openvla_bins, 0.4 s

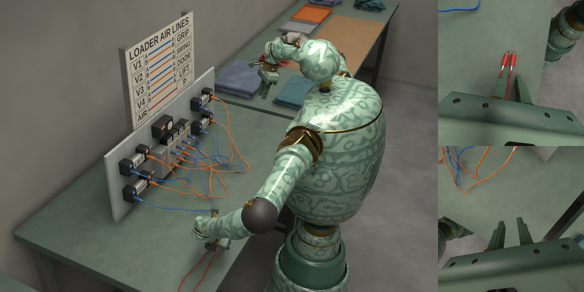R 191 -226 2108, -20 84 50, -31 -54 78, 26. L 7 334 1658, 23 38 90, 91 24 -33, 18. Base. Camera 1234, 1 -82 -57

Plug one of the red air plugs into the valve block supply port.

128 128 128 128 128 128 59 132 120 139 128 128 128 79 128 128 128
